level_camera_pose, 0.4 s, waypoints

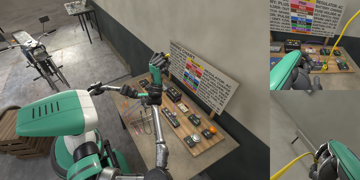R 116 355 552, 72 -49 49, -62 -77 15, 2, tips 18 34 106, 18 57 108, 7 45 63, -10 43 56, -22 42 51. L 52 779 580, 44 68 -58, -80 0 -61, 14, tips 18 -26 106, 17 -68 108, 6 -43 74, -10 -40 66, -22 -39 59. Base. Camera 984, -6 72 69, 100 8 0
R529589388572451549438423515002t500500500i500500500m500500500r500500500l500500500 L513695395544568442420500439014t500500500i500500500m500500500r500500500l500500500 B500500500

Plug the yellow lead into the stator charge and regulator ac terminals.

R529589388572451549438423515000t502518489i504481486m500499501 L513695395541573446420500439015l500500499
